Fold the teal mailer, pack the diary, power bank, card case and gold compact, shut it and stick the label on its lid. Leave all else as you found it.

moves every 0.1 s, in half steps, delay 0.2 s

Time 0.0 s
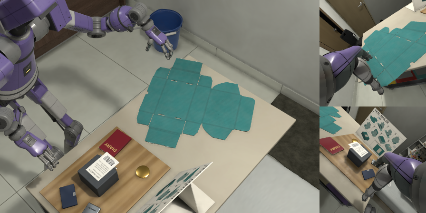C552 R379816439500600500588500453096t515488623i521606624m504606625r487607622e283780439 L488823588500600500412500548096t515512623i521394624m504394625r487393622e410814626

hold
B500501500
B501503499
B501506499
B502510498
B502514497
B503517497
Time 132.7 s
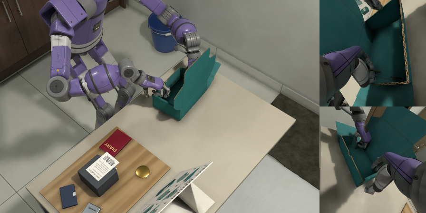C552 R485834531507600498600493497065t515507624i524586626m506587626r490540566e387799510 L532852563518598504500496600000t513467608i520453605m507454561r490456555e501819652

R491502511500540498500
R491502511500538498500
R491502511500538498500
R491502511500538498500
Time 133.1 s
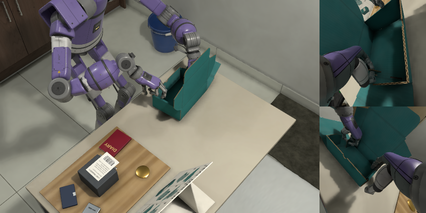C552 R483834533508600496595491472065t515507624i524586626m506587626r490540566e388803512 L532852563518598504500496600000t513467608i520453605m507454561r490456555e501819652

R493502511500538498500
R493504511500538500500
R491504511500538500500
R491502511500536500500
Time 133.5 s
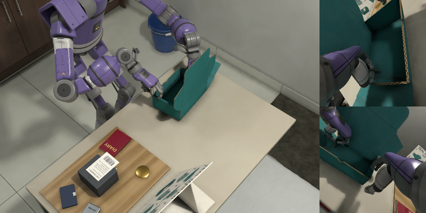C552 R481834535509599494583489446065t515507624i524586626m506587626r490540566e391809516 L532852563518598504500496600000t513467608i520453605m507454561r490456555e501819652

R497502506500522500500
hold
hold
hold
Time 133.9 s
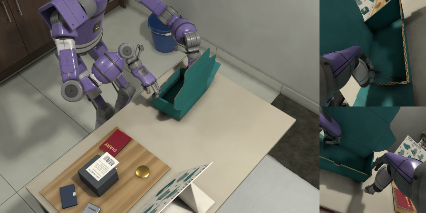C552 R479835537508599493570489429065t515507624i524586626m506587626r490540566e397814520 L532852563518598504500496600000t513466608i520453605m507454561r490456555e501819652

R521504490494500497500t500497500i500503500m500503500e508496497
R541508483489500491500t500493500i500508500m500507500e512498501
R543514482489500489500e510502503
R533518485491500491500e502506506
R521520488493500491500 Li502510493
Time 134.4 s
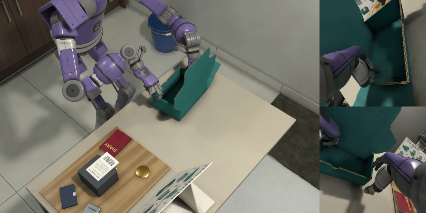C552 R485836534512599488569483430074t515502625i524592626m506591626r490540566e399813520 L532852563518598504500496600000t513466608i520453605m507454561r490456555e501819652

R511524493493500493500
R506528496494500495500
R504528498494498495500t500503500i500498500m500497500
R504518496t500505500i500496500m500495500
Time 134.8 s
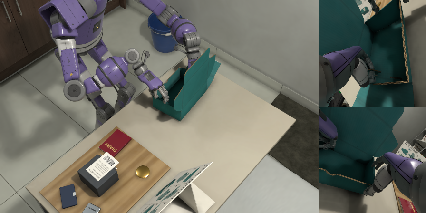C552 R488840532517597483568476431079t515500624i524594626m506594625r490540566e398815521 L532852563518598504500496600000t513466608i520453605m507454561r490456555e501819652

R505514494500500500500i500496500m500495501
R507512493500500500500t500505500i500496500m500494501 L500518504
R507512493t500504500i500496500m500494501
Rt500504500i500499500m500498501
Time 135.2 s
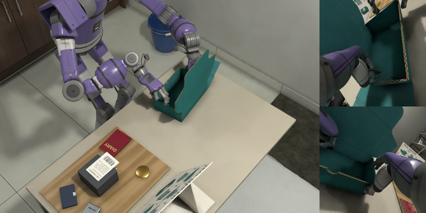C552 R489842531521595479567470433072t515504624i524590626m506591624r490540566e397816522 L532853563519598504500496600000t513466608i520453606m507454561r490456555e501819652

R504514496t501511500i499497500m500496500r500501498
R502516496507500507500t501517500i499495500m500493500r500500497
R502518496509500511500t501519499i499494500r500500497
R502522496511500511500t501519499i500493500m500489501r500500497
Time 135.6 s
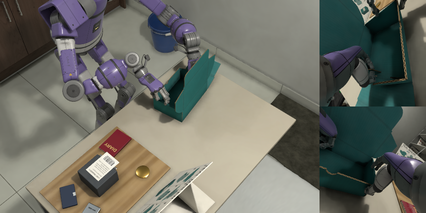C552 R490842531522595478567469433069t515504624i524587626m506589624r490540566e397816522 L532853563518598504500496600000t513466608i520453606m507454561r490456555e501819652

R502526496513500513500m500488501r500500497
Rt501512499i500498500m500490502r500500497
Rt501508500i500502500m500492503r500501497
R500528498t501506500i500504500m500493503r500501497
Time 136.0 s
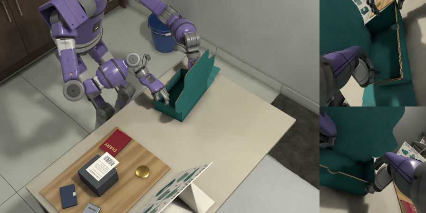C552 R490842530519596482568473432060t515509625i523579626m506589622r490540562e398815522 L532853563519598504500496600000t513466608i520453606m507454561r490456555e501819652

Rt501505500m500494503
Rt500504500i500503500r500501500
Rt500503500m500495503r500500502
R500526498t500502500i500502500r500499503
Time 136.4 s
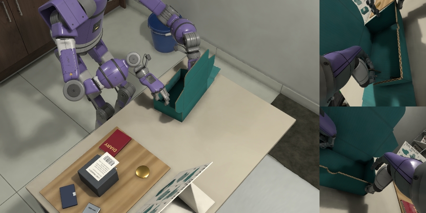C552 R490842530519596482568474432063t515508625i523582626m506589622r490542558e398815522 L532853563518598504500496600000t513466608i520453606m507454561r490456555e501819652

R498520498r500499503
R498510498t501505500m500494503
R498502498t501507500i500499500m500493502
R498496496t501508500i500498500m500492501r500501498
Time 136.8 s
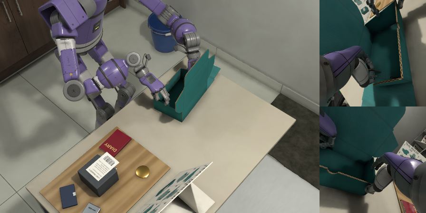C552 R490841530518597482569475432064t515508625i523584626m506589623r490541561e398815522 L532853563518598504500496600000t513466608i520453606m507454561r490456555e501819652

R495498492t500506500
R493502489t500504500m500495500r500501498e495490490
R495510490
R497518492t500502500i499500500r500500501
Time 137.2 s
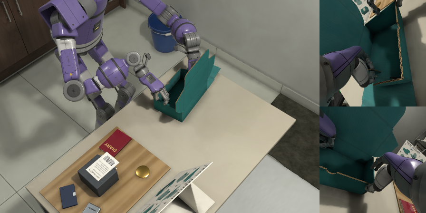C552 R489840530516597485570478432058t515511625i525583626m507585625r490542559e398814520 L532853563518598504500496600000t513466608i520453606m507454561r490456555e501819652

R498516494i498499500r500499502
Rm500498501r500499503
hold
Rr500499502
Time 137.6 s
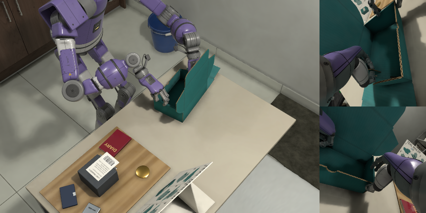C552 R489841530517597485570477432056t515513625i526583625m506583625r490541561e397814520 L532853563518598504500496600000t513466608i520453606m507454561r490456555e501819652

Rm500499500
Rr500500502
R498512496t500500499
R498516496
R498522494
R500524494t500497500i498502500m501502500
R500520494
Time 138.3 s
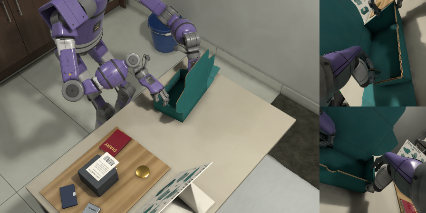C552 R489842530517597485570477432056t515512624i526583625m506583625r490541564e397814520 L532853563518598504500496600000t513466608i520453606m507454561r490456555e501819652

R498516494
Rt500498500i498502500m501501500r500499502
hold
R500508494i497502500r500500501
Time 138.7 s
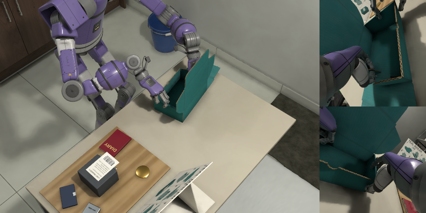C552 R489845530516597485570478432060t515510624i526584625m506585625r490541564e396815521 L532853563518598504500496600000t513466608i520453606m507454561r490456555e501819652

hold
Ri496502500
R500506496
R504504500500502500500i495502500 L500522504
R506502503496500498500 L500526504
R504498506491500491500i495502500
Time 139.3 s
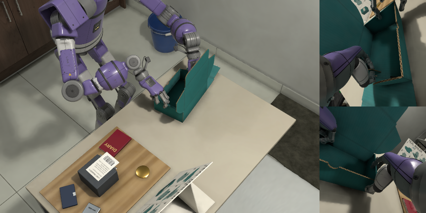C552 R489845530516597485570478432062t515509624i526585625m506586625r490540566e396815521 L532853563518598504500496600000t513466608i520453606m507454561r490456555e501819652

R500492504487500485500
R496488504483500483500i496501500
R494486502482500481500
R494486502482500479500m503498500e480502502
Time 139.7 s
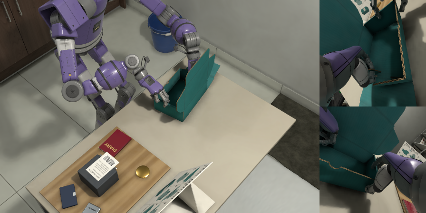C552 R490844531524594477568467435063t515509624i524586626m504587625r490540566e394817523 L533853563518598504500496600000t513466608i520453605m506454561r490457555e501819652

R494486498482502481500m504498500
R491490491489502489500m504498500
R491496485496502494500m504498500
R495498484t500502501
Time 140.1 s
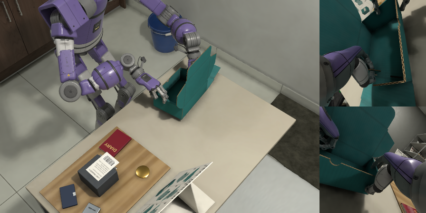C552 R489841532535587466564451440065t515507624i525586626m505586625r490540566e391818523 L533853563518598503500497600000t513466608i520453604m507455561r490457555e501819653

hold
Rt500503501i493500500m503497500
Ri493500499
Rt500504500
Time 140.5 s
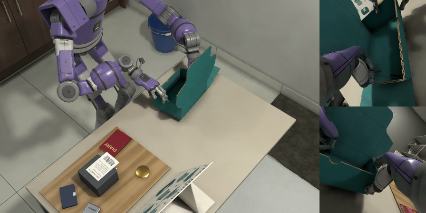C552 R488841531536587466564451441065t515506625i525586625m507586626r490540566e390817523 L532853563518598503500496600000t513466608i520453604m507455561r490456555e501819652

Rm502497499
R497498490500504498500i492500499
R497502490506506505500t500504500
R499508490513506513500t500505500
R501512490517506517500i491499500m502496500
R502514494520506518500
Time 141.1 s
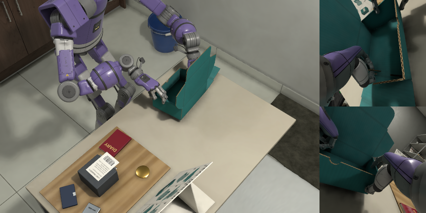C552 R488842530533589469565455439064t515508625i525586625m506587625r490540566e390817522 L532853563519598503501496600000t513466608i520453604m507455561r490456555e501819652

R504514496520506520500t501502500i492499500m503495500
R504516498520504518500t501500500m504495499
R502512498513502513500t500498500m505494499
Rt500497500i493498500
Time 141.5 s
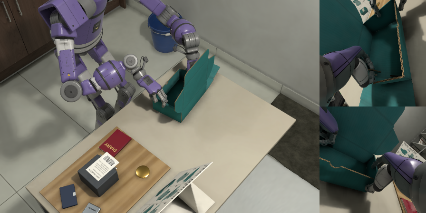C552 R488844530520596480568472432061t515511625i523587625m504588626r490540566e394816522 L532853562520598504501496600000t512466608i520454605m507454562r490456556e501819652

Rm505493499
Ri494497500
Ri501499500m502498500
Rt500498500i500502500m501496499
Rt500492501i497509501m500480491
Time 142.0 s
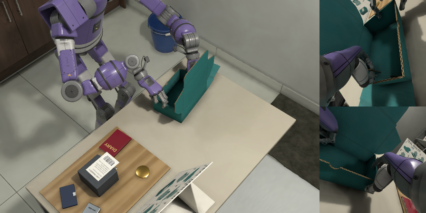C552 R488845530517597484569477432064t515508625i523586626m505587626r490540566e395816522 L532853562520598504501495600000t512466608i520454605m507454562r490456556e501819652

R502506502t500486500i492515499m500459469
Rt500484498i492516498m502460454
Rt500488498m503471458
Ri490516496m502483468
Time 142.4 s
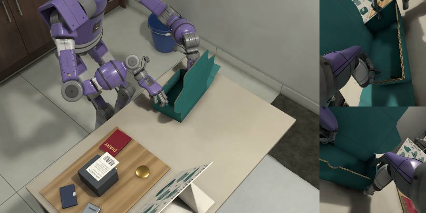C552 R488845530516597484569477432066t515497625i526588628m504567613r490540566e395816522 L532853562520598504501496600000t512466608i520454605m507454562r490456556e501819652

Ri486514495m501492479
Ri486514495
Ri484516494m500495489
Ri482516493m500496489
